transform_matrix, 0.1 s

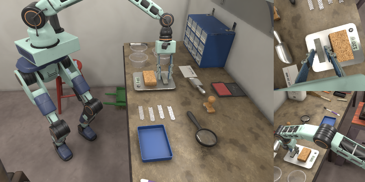R 600 331 46, 21 -22 -95, -71 -70 0, 42. Camera 1027 -406 605, -50 60 -62, 76 65 0
matrix: 0.668 -0.712 0.215 0.600 -0.678 -0.702 -0.219 0.331 0.306 0.001 -0.952 0.046; gripper: 0.042

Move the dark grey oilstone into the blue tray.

matrix: 0.669 -0.712 0.215 0.599 -0.677 -0.702 -0.219 0.332 0.306 0.001 -0.952 0.055
